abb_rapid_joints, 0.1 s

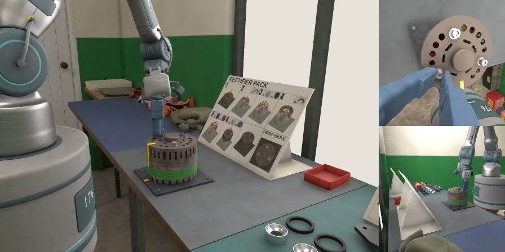R joints -46 29 126 -17 38 -117, 326 242 133, -1 -27 -96, -5 -96 27, 12. Torso joints 255. Camera 328 -631 399, 10 96 -27, 99 -11 0
MoveAbsJ [-46.0,29.0,126.0,-17.0,37.7,-116.5], vmax, fine, tool0;
g_MoveTo 11.8;
Set_torso [255.0];

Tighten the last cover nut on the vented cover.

MoveAbsJ [-45.0,29.4,125.0,-13.3,38.9,-111.6], vmax, fine, tool0;
g_MoveTo 9.2;
